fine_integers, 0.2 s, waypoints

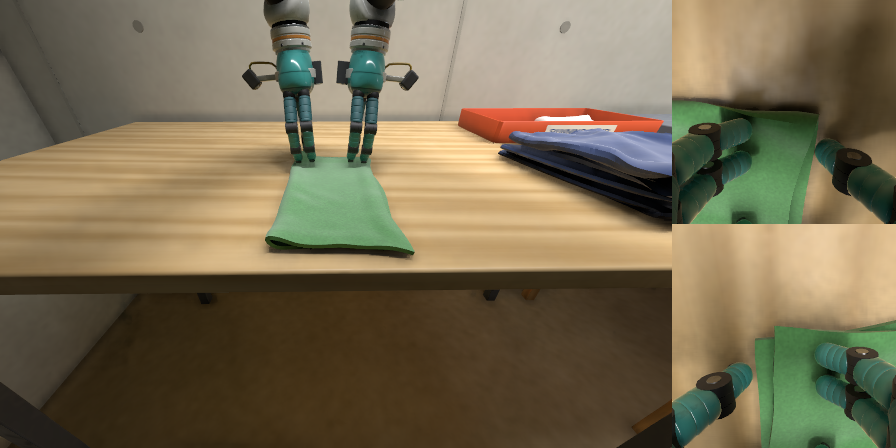R 646 -36 26, -10 9 -99, -99 -3 10, 40, tips 0 -29 146, 12 28 147, -12 28 146. L 645 55 27, -11 -8 -99, 99 2 -11, 40, tips 0 29 145, 12 -28 147, -12 -29 147. Base. Head 0 32. Camera 188 0 155, 85 0 -53, 0 -100 0
64624,-3633,2648,22452,-21804,-2102,4009,0,-2927,14562,1151,2771,14661,-1152,2813,14631,64512,5498,2717,-21776,-22302,2124,4050,0,2909,14536,1152,-2846,14680,-1151,-2856,14676,0,0,0,12,5593

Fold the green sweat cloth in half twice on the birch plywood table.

64724,-3633,2548,22452,-21804,-2104,4012,0,-2923,14568,1151,2835,14637,-1152,2801,14638,64513,5498,2617,-21770,-22310,2118,4012,0,2912,14530,1152,-2810,14674,-1151,-2821,14669,0,-2,-1,9,5592
